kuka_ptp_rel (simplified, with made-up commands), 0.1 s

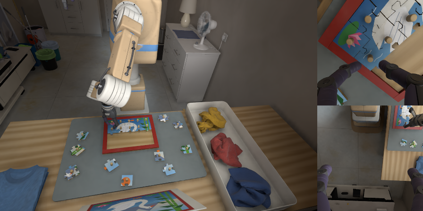R joints 164 -20 -132 72 7 83 147, 279 54 616, 0 0 -100, 0 100 0, 126, tips 0 -74 146, 0 74 147. L joints 25 64 -82 120 -50 -46 81, 142 341 70, 0 -1 -100, -71 70 0, 29, tips 0 23 146, 0 -23 147. Torso joints 670. Base. Camera 59 970 805, -21 -71 -68, -98 19 10

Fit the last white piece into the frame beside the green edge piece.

L: PTP_REL {A1 0.09, A2 0.11, A3 0.06, A4 0.27, A5 -0.31, A6 -0.02, A7 0.30}
